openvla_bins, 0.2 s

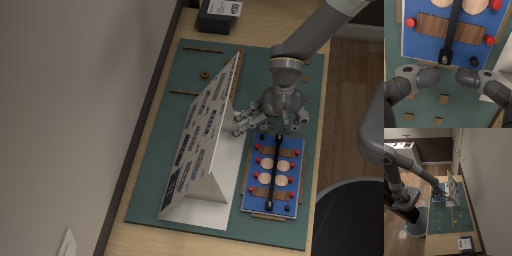R 252 0 1771, 4 62 78, -100 -1 6, 17, tips 0 -22 158, 30 124 157, 0 19 160, -30 117 164. Base. Camera 1487, -4 -62 -78

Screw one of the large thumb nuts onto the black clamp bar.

130 121 132 128 127 127 29 128 128 128 128 128 128 128 128 128 128 129 127 128 128 128
